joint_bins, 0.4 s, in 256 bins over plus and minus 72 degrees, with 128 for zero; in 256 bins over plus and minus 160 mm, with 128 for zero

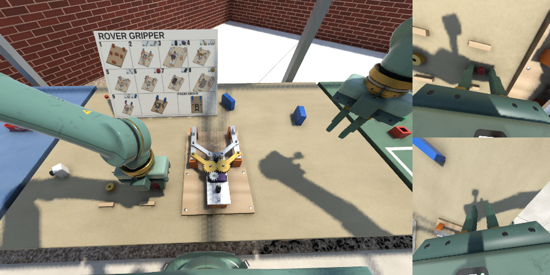R joints 131 72 -108 120 -116 115 -122, 423 -340 151, 0 0 -100, -76 -65 0, 19. L joints 120 35 -123 137 105 -75 120, 345 141 14, 0 0 -100, 0 -100 0, 34. Torso joints 245. Base. Camera 182 -2 432, 62 -1 -78, -2 -100 0

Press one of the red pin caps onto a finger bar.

128 128 128 128 128 128 128 44 128 128 128 128 128 128 129 14 128 128 128 128
